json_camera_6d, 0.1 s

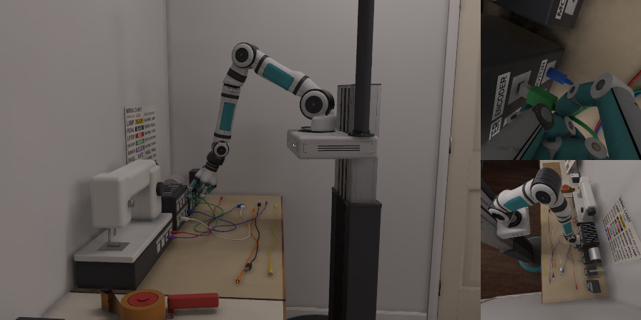R -192 174 1882, -41 89 17, 70 43 -57, 23, tips 0 24 113, 7 -4 131, -16 -19 81, -7 7 130, -28 -9 148. Base. Camera 561, 0 -99 -15
{"arm": {"position": [-0.192, 0.174, 1.882], "rotation": [0.584, 0.118, 0.803, 0.698, 0.432, -0.571], "gripper": 0.023, "thumb": [0.000, 0.024, 0.113], "index": [0.007, -0.004, 0.131], "middle": [-0.016, -0.019, 0.081], "ring": [-0.007, 0.007, 0.130], "little": [-0.028, -0.009, 0.148]}, "base": [0.000, 0.000, 0.000]}

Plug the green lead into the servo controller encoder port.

{"arm": {"position": [-0.197, 0.172, 1.883], "rotation": [0.583, 0.118, 0.803, 0.698, 0.433, -0.571], "gripper": 0.008, "thumb": [0.000, 0.028, 0.107], "index": [0.001, 0.000, 0.125], "middle": [-0.013, -0.017, 0.092], "ring": [-0.001, 0.001, 0.125], "little": [-0.028, -0.009, 0.147]}, "base": [0.000, 0.000, 0.000]}
